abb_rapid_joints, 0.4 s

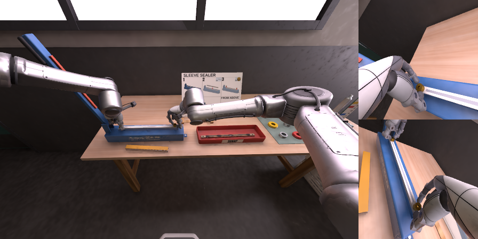R joints 82 43 -85 111 55 -52 53, 635 21 89, 0 -2 -100, 71 71 -1, 12, tips 17 32 122, 20 71 123, 7 49 68, -11 46 60. L joints 106 66 -118 104 -112 66 -70, 623 326 91, 0 -1 -100, -72 -70 1, 12, tips 17 -32 122, 19 -72 124, 7 -48 71, -11 -45 63. Torso joints 701. Base. Head 0 40. Camera 141 0 549, 76 0 -65, 0 -100 0
T_ROB_R: MoveAbsJ [81.8,43.2,-84.7,111.4,55.4,-52.2,52.9], vmax, fine, tool0;
T_ROB_R: g_MoveTo 11.8;
T_ROB_R: Set_thumb [16.6,31.6,121.6];
T_ROB_R: Set_index [20.0,70.5,122.8];
T_ROB_R: Set_middle [7.1,48.8,67.5];
T_ROB_R: Set_ring [-10.7,46.5,59.9];
T_ROB_L: MoveAbsJ [106.2,66.0,-118.1,103.6,-111.5,65.6,-69.9], vmax, fine, tool0;
T_ROB_L: g_MoveTo 12.0;
T_ROB_L: Set_thumb [16.6,-31.5,121.9];
T_ROB_L: Set_index [18.7,-71.7,123.8];
T_ROB_L: Set_middle [6.8,-47.8,70.9];
T_ROB_L: Set_ring [-10.6,-45.1,63.0];
Set_torso [700.9];
Set_base [0.0,0.0,0.0];
Set_head [0.0,40.0];

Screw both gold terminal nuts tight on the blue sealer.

T_ROB_R: MoveAbsJ [86.9,42.5,-84.2,99.3,100.9,-42.4,-14.3], vmax, fine, tool0;
T_ROB_R: g_MoveTo 12.6;
T_ROB_R: Set_thumb [16.6,30.6,121.7];
T_ROB_R: Set_index [17.9,70.9,123.8];
T_ROB_R: Set_middle [7.1,47.8,78.4];
T_ROB_R: Set_ring [-10.6,43.5,69.3];
T_ROB_L: MoveAbsJ [104.0,56.2,-117.1,90.1,-94.8,84.3,-45.4], vmax, fine, tool0;
T_ROB_L: g_MoveTo 12.5;
T_ROB_L: Set_thumb [16.2,-30.4,121.9];
T_ROB_L: Set_index [17.7,-71.7,123.8];
T_ROB_L: Set_middle [6.8,-46.6,80.0];
T_ROB_L: Set_ring [-10.6,-43.1,71.0];
Set_base [-0.1,-0.1,0.0];
